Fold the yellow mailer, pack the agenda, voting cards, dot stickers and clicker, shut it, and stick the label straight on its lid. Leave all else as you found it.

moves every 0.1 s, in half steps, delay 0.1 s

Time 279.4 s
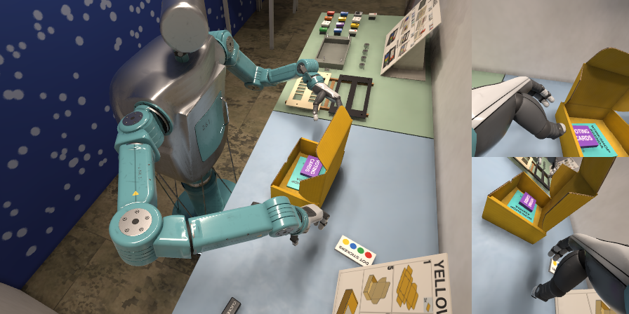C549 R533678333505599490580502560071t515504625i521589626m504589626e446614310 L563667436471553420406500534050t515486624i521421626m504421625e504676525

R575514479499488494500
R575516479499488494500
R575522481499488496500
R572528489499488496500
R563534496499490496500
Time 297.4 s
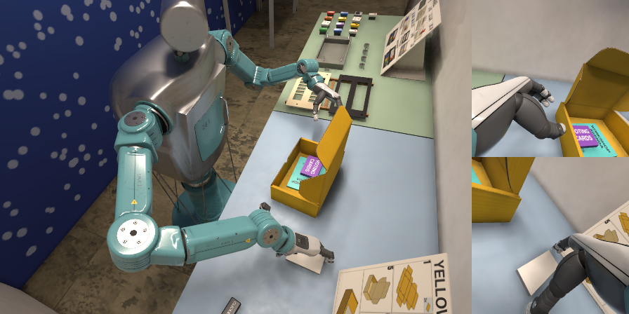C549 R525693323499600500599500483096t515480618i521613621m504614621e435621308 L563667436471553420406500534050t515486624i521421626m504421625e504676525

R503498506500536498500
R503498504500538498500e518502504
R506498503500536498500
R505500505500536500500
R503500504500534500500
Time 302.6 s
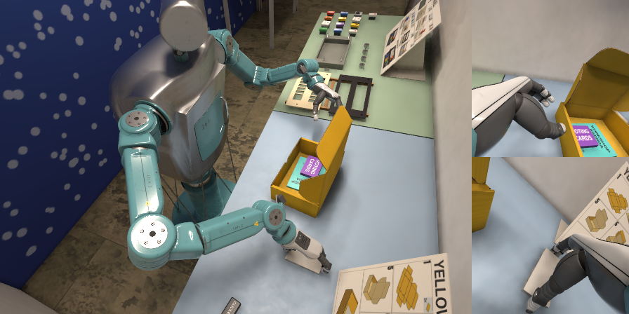C549 R528698324502600498587497451096t515487623i521601626m504600625e441626310 L563667436471553420406500534050t515486624i521421626m504421625e503675525

R500504500i500491502m500493501
hold
Ri500491502
R498504500
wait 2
R500500500
R500494502
R498482502
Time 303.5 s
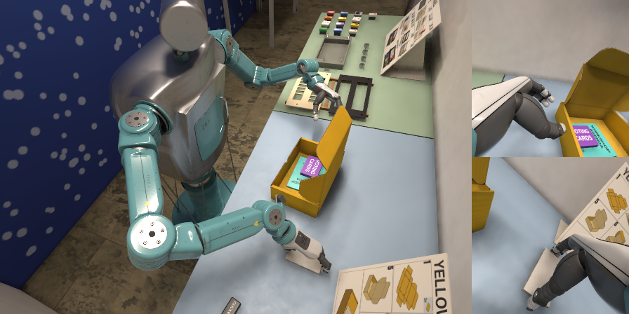C549 R528697324502600499587498451096t515488623i521600626m504599626e441625310 L563667436471553420406500534050t515486624i521421626m504421625e503675525

R494470501502498500500
R485460508502498502500
R474456515501498504500
R463458524503498504500
R454460526503498506500
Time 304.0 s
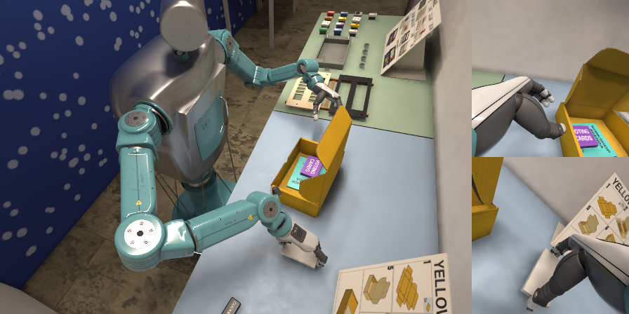C549 R524688326500600500588500452096t515488623i521599626m504599626e438622308 L563667436471553420406500534050t515486624i521421626m504421625e503675525

R450464528503496506500
R450466526503496506500
R450468528503498508500
R454468530505498509500e476480497
R459472537505496509500
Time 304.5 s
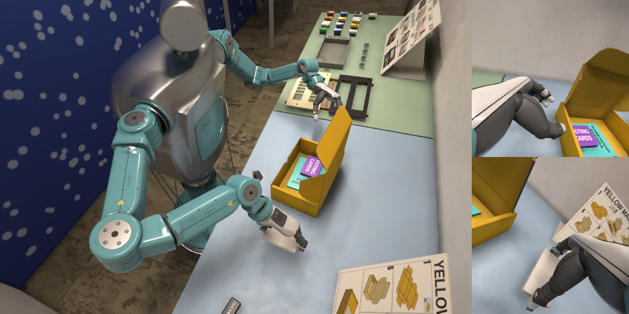C549 R509678335494600503589507455096t515488623i521599626m504599626e428617307 L563667436471553420406500534050t515486624i521421626m504421625e503675525

R464476544505496511500
R471478551504496513500
R477480556504494513500
R480480560506494513500
R482480562507494511500
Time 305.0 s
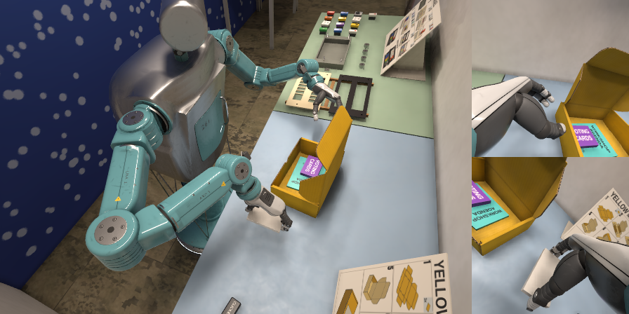C549 R501672349484598507590517459096t515488623i521599626m504599626e431615307 L563667436471553420406500534050t515486624i521421626m504421625e503675525

R484482562505496511500
R489484559505496511500
R505488557e557484513
R517494555
R529496554498502498500
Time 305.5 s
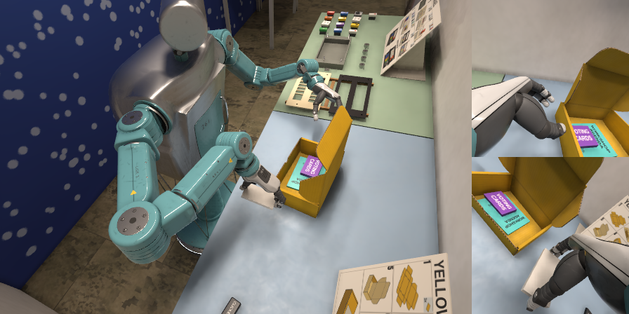C549 R500669364477597509589524463096t515488623i521599626m504599626e445612310 L563667436471553420406500534050t515486624i521421626m504421625e503675525

R535496555499502496500
R537498557499502494500
R535500557499502494500
R537498557497502494500e569494541
R542498554497502494500
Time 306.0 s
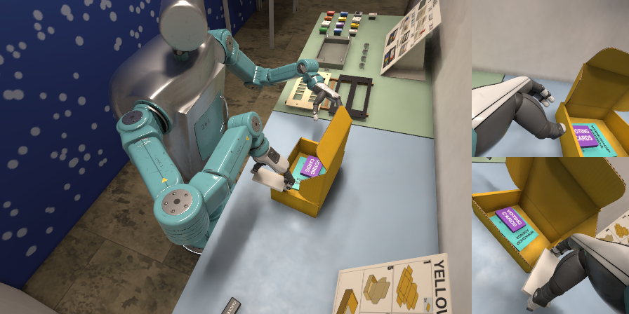C549 R510668379482598508590519460096t515488623i521599626m504599626e464611319 L563667436471553420406500534050t515486624i521421626m504421625e503675525

R545500542497504492500
R551504531496506487500
R556508519494508485500
R559510513494510485500
R559512509492510485500e534502535
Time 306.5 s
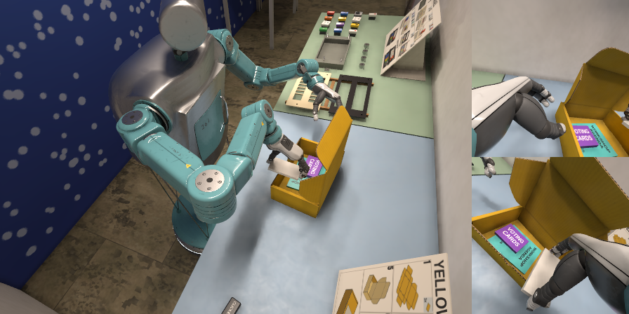C549 R523669386491600504589510455096t515488623i521599626m504599626e475612327 L563667436471553420406500534050t515486624i521421626m504421625e503675525

R558514507492510485500
R552522507494508487500t501518504i499492502m501495500
R540534503495506491500
R526550501499502494500
R514562500
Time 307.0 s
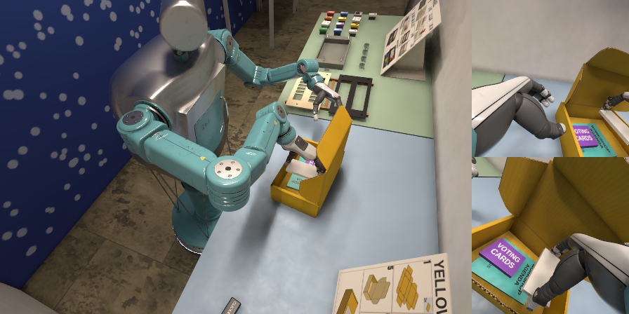C549 R536676387501600499586498448096t515489623i521600626m504599626e483615335 L563667436471553420406500534050t515486624i521421626m504421625e503675525

R508566499500500498500e505534509
R504562497
R500552498
R498538500
R498520500
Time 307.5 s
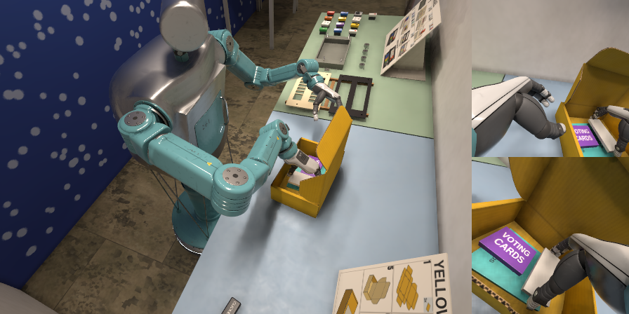C549 R538692387503600499585497448096t515489623i521600626m504599626e483625337 L563667436471553420406500534050t515486624i521421626m504421625e503675525

hold
R500500500
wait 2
R500504500
R500506502
R500508502
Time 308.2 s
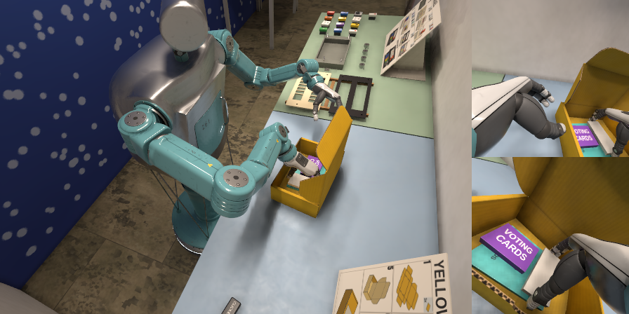C549 R538693387503600499586497448096t515489623i521600626m504599626e483626338 L563667436471553420406500534050t515486624i521421626m504421625e503675525

R500508502
R500508500
R500506500
R498508500
R500500500
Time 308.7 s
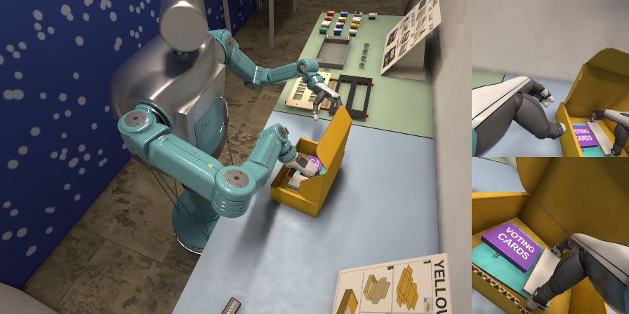C549 R538695388503600499585497448096t515489623i521600626m504599626e483627338 L563667436471553420406500534050t515486624i521421626m504421625e503675525

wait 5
Rt500508502i500495501m500497500
Rt500501500i500501500m500500501
Rt500499500m500501500
Rt500499499i500502499m500502500
Rt500498499i500503499m500502500
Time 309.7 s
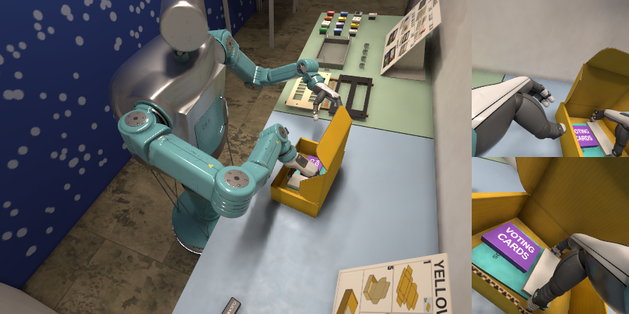C549 R538694387503600499586497448096t515487623i521601626m504600626e483627338 L563667436471553420406500534050t515486624i521421626m504421625e503675525

Rt500497499i500504499m500503500
Rt500497498i500505498m500503500
Rt500499499m500503500
Rt500501500i500503498m500506498
Rt502501501i500503499
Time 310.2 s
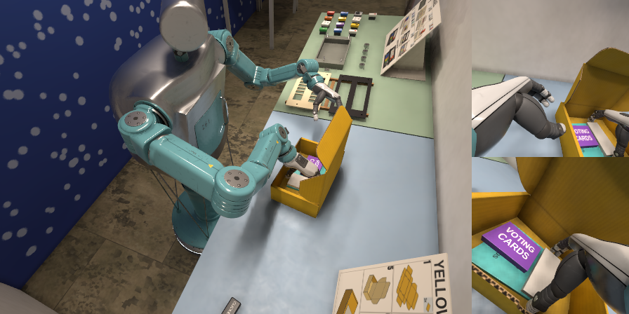C549 R538695388503600499586497448096t515484621i521605624m504605626e483627338 L563667436471553420406500534050t515486624i521421626m504421625e503675525

Ri500503499
hold
Rt499501500
Rt498500500
hold
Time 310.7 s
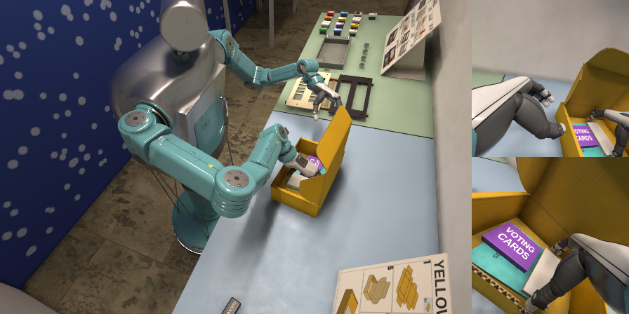C549 R538695388503600499586497448096t517485622i521608623m504609624e483627338 L563667436471553420406500534050t515486624i521421626m504421625e503675525

R500490500
R500472500
R500448502
R500426502
R494416501500498502500e497448490
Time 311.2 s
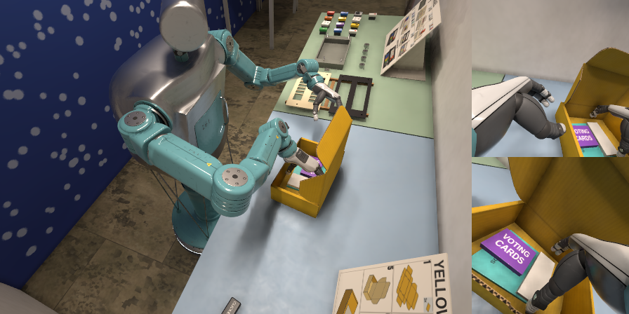C549 R538684388503600499585497448096t515484622i521608623m504609624e483622337 L563667436471553420406500534050t515486624i521421626m504421625e503675525

R484420502501494504500
R466436496503488508500
R445458489504480513500
R432476481506474515500
R424486478506472517500
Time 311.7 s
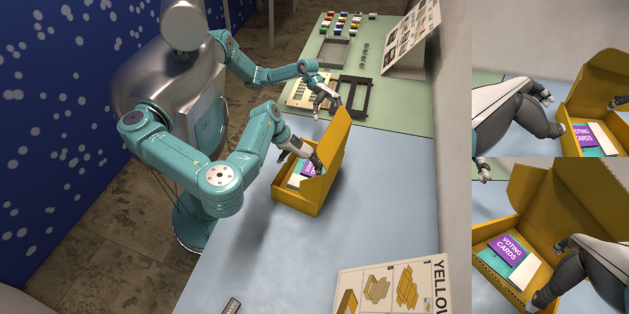C549 R527670386495600502592505461096t515484622i521608623m504609624e476613328 L563667436471553420406500534050t515486624i521421626m504421625e503675525

R429490471506470515500e434486445
R436494462505470511500
R446498451501468506500
R455500442499466504500
R460500436500466502500
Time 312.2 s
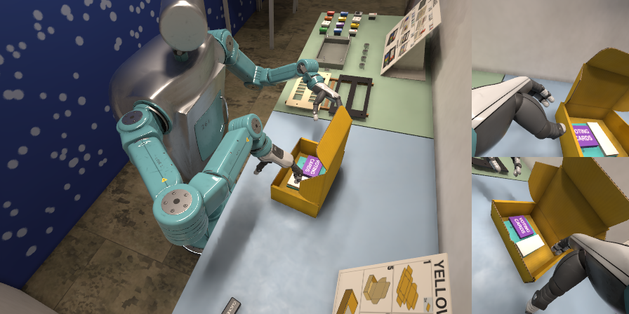C549 R511668375487599501598513489096t515484622i521608623m504609624e455612314 L563667436471553420406500534050t515486624i521421626m504421625e503675525

R460502434502466500500
R460504432500466500500
R461506429500466500500
R463508425500468500500
R466510421502470498500
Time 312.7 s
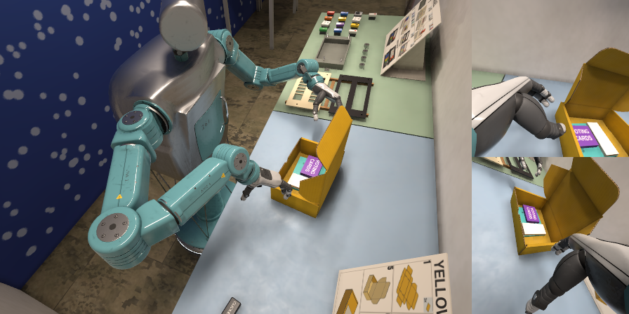C549 R500669357487599498597513519096t515484622i521608623m504609624e426614307 L563667436471553420406500534050t515486624i521421626m504421625e503675525

R468512419502472496500
R470512416501472494500i500501500
R471514414501472494500
R471514414501472496500
R468514415501472496500
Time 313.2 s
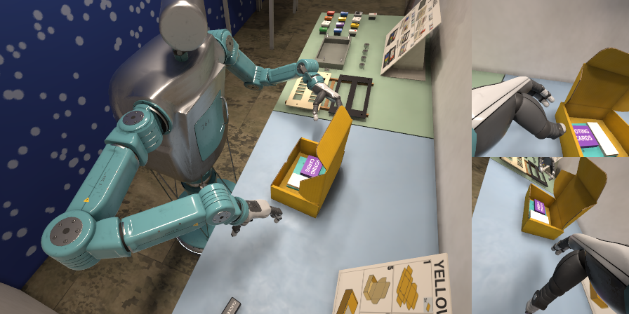C549 R492673335492600497590508543096t515484622i521609623m504609624e405616309 L563667436471553420406500534050t515486624i521421626m504421625e503675525

R468514415502470496500
R469514413502470496500
R469516413501472496500
R464516417501474496500
R462518421502476496500
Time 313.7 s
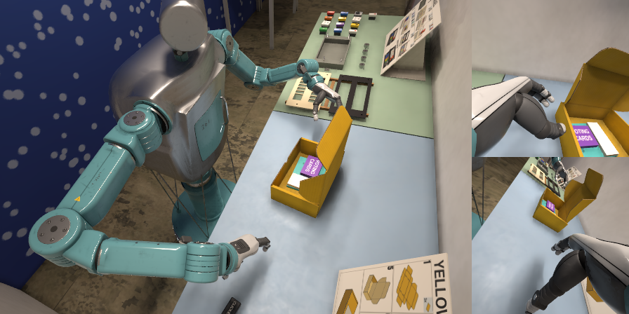C549 R483677312497600498577503564096t515484622i521609623m504609624e400616310 L563667436471553420406500534050t515486624i521421626m504421625e503675525

R460520420502476496500
R458522420502478496500
R457524422502480496500
R459532428502480498500
R467538441500484498500
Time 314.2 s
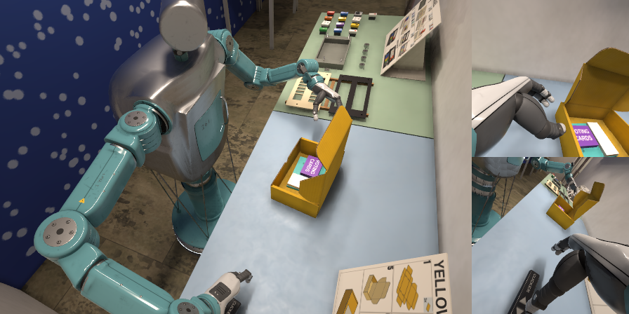C549 R472683292501600502563498578096t515484622i521609623m504609624e404617309 L563667436471553420406500534050t515486624i521421626m504421625e503675525

R479540461500488500500
R488530480
hold
R498502500498500500500
R500500500
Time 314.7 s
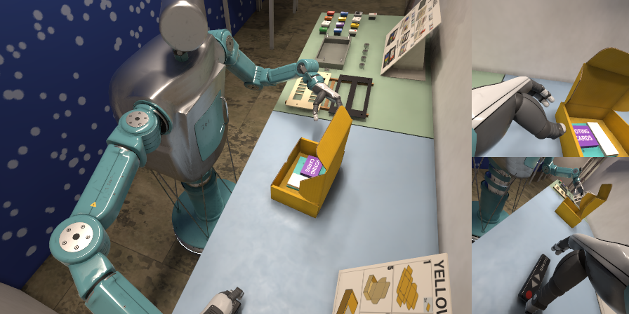C549 R469689287501600502558498581096t515484622i521609623m504609624e408619308 L563667436471553420406500534050t515486624i521421626m504421625e503675525

hold
Rt500495497i500505497m500504497
Rt500494496i500509495m500507496
Ri500508495
Rm500503498
hold
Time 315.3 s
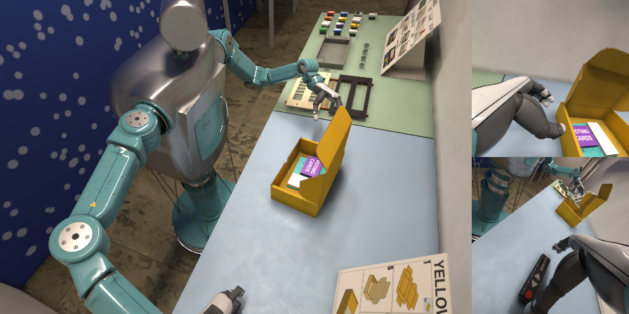C549 R469689287501600502558498581096t515479618i521614621m504616620e408619308 L563667436471553420406500534050t515486624i521421626m504421625e503675525

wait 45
R500502500
R500506500
R500512500
R500518500
R500520500
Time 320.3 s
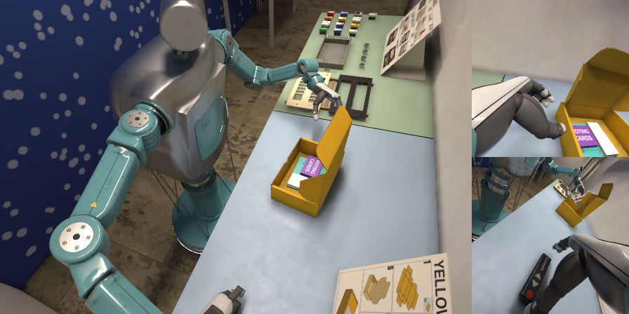C549 R469691287501600502558498581096t515479618i521614621m504616620e409620308 L563667436471553420406500534050t515486624i521421626m504421625e503675525

R498522500
R498520500
R500520500
R500518500
R500516500
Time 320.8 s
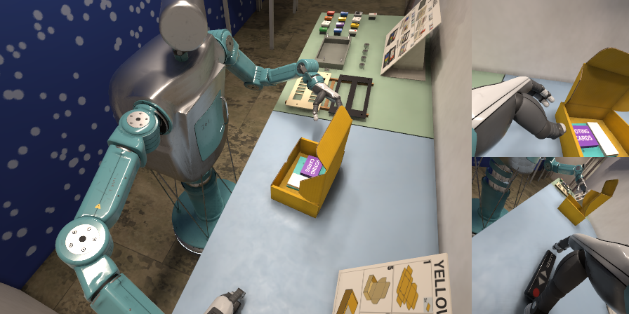C549 R469696287501600502558498581096t515479618i521614621m504616620e410621308 L563667436471553420406500534050t515486624i521421626m504421625e503675525

R500510500
hold
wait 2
R500500500
R500502500
R498504502
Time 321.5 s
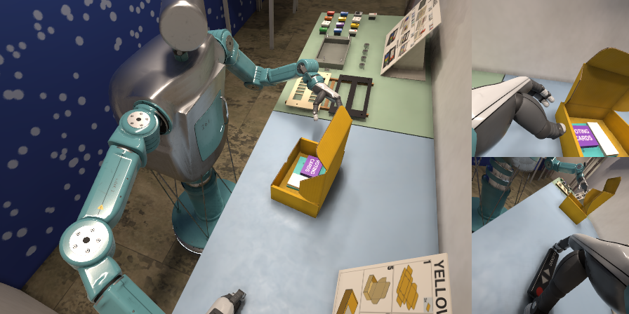C549 R469698287501600502558498581096t515479618i521614621m504616620e411622308 L563667436471553420406500534050t515486624i521421626m504421625e503675525

R498504500
R500504500
R500506500
R500506500
R500506500
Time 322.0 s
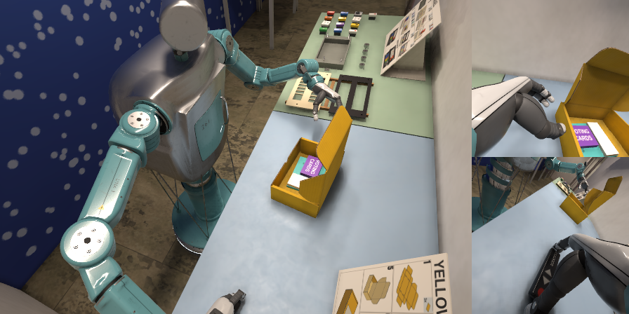C549 R469699287501600502558498581096t515478618i521614620m504616620e411622308 L563667436471553420406500534050t515486624i521421626m504421625e503675525

R500500500i501504496
Ri501505495
Ri500503497
Ri500499500
hold
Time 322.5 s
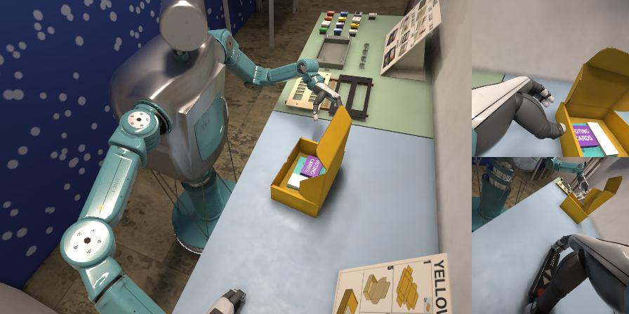C549 R469699287501600501558498581096t515478618i521618617m504616619e411622308 L563667436471553420406500534050t515486624i521421626m504421625e503675525

hold
Rt500503502i500497502m500497502
Rt500504503i500495503m500496503
hold
Ri500495503m500494503
Rt500509504i500496503m500493503
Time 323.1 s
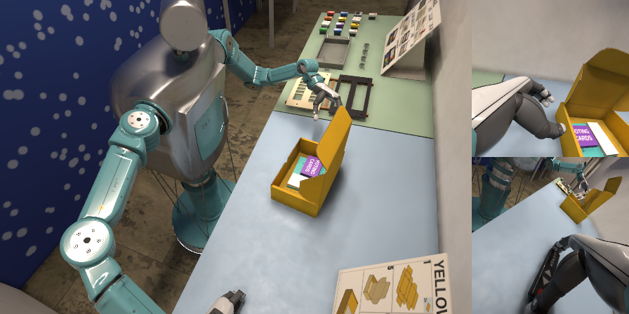C549 R469699287501600502558498581096t515480619i521612621m504615621e411622308 L563667436471553420406500534050t515486624i521421626m504421625e503675525

Ri500496503m500493503
Rt500510504i500494503m500493503
Rt500505502i500497501m500493503
R498504500i500498501m500492502
hold
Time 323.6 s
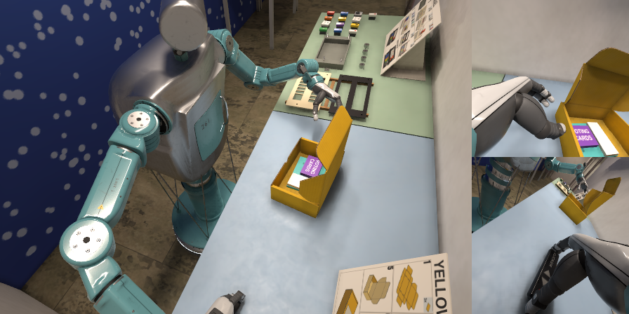C549 R469698287502600502558497581096t515482621i521609623m504611624e411622308 L563667436471553420406500534050t515486624i521421626m504421625e503675525

R498504498m500492501
Rm500494501
hold
Rt500507503i500495502m500499500
R500502500t500513504i500491503m500497500
Rt500520505i499487504m500495501
R500504500t500521505i499486504m500494501
hold
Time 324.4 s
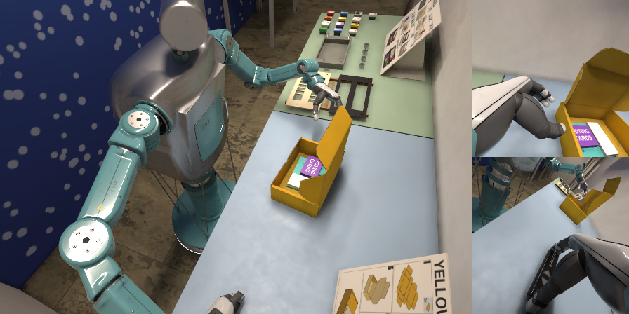C549 R469698287501600502558498581096t515486622i521608623m504608624e411622308 L563667436471553420406500534050t515486624i521421626m504421625e503675525

R500502500m500494501
hold
hold
R500504500
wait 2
R500500500
R500494500
R500490502
R502486502t501518504m500494501
R503484504
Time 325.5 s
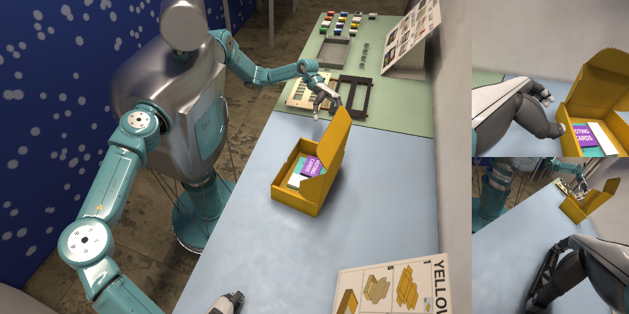C549 R469697287501600501558498581096t515486622i521608623m504608624e410622308 L563667436471553420406500534050t515486624i521421626m504421625e503675525

R503482506
R501488504
hold
hold
R507490511500502500500
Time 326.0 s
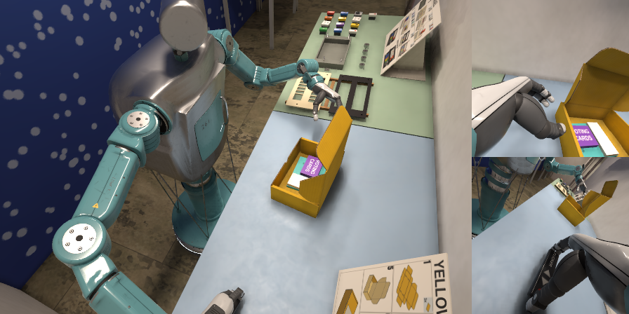C549 R469694288501600501558498581096t515486622i521608623m504608624e409620308 L563667436471553420406500534050t515486624i521421626m504421625e503675525

R513478522500504500500
R520464535500508500500
R525458543500512500500
R528458550500514500500
R527462554500514502500
